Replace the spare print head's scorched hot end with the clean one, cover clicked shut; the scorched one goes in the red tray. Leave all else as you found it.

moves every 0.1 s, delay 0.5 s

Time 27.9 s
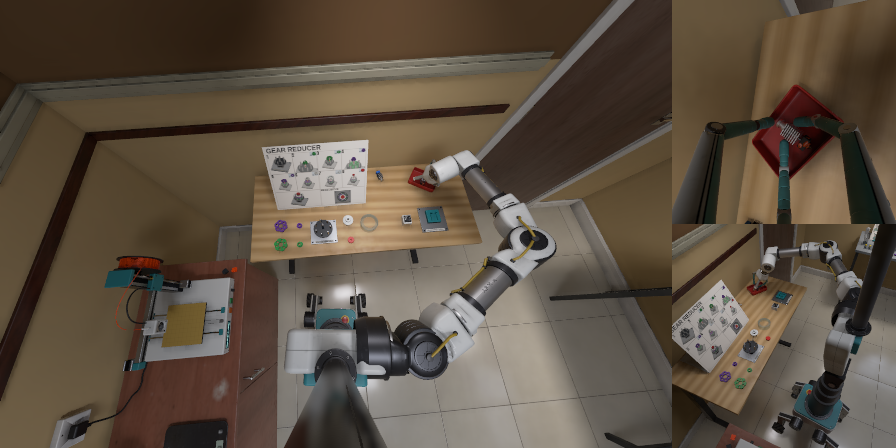C569 R607736403515587548472550418035t500476700i520512700m479512700e623645287

R460495487492557508500t500496500i503502500m497502500
R460497490494557509500t500498500i501501500m499501500
R460498494496557511500t500495500i504502500m495503500
R461498497497557511500
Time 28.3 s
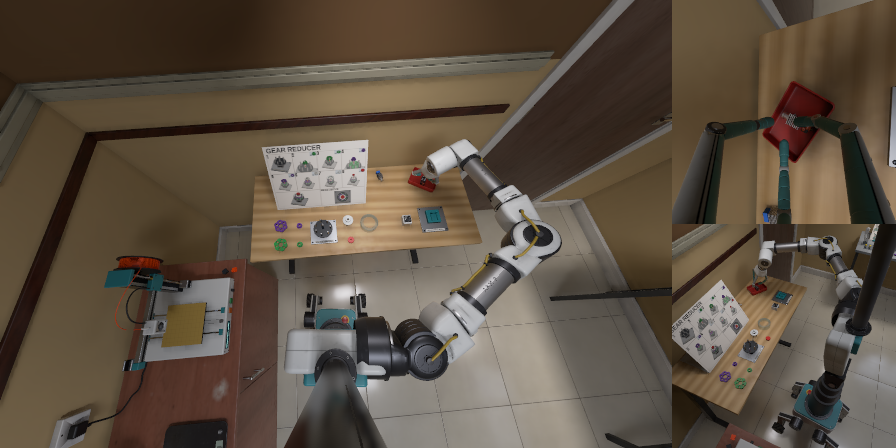C569 R602726400522589540455546424035t500476700i520512700m479512700e619638291

R461498501499557512500
R461498505501557512500i501501500
R461498509503556511500
R461498512505556510500
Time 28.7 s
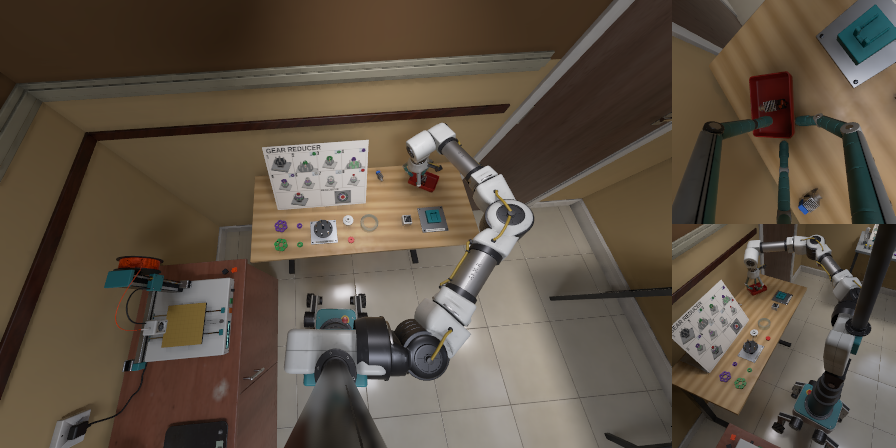C569 R591725394531594515414535461041t500473700i523514700m477513700e605636304

R461498516507556509500
R462499518508555508500
R467499517508550507500
R471501513507542505500e490504503
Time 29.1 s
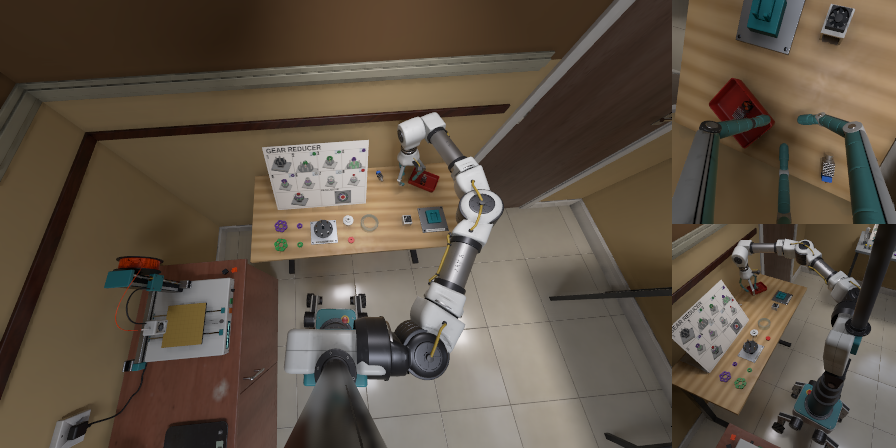C569 R579725393522598496405522520049t500469700i526515700m473516700e593641312

R476503509506528503500
R480505506
R484505503
R489505502
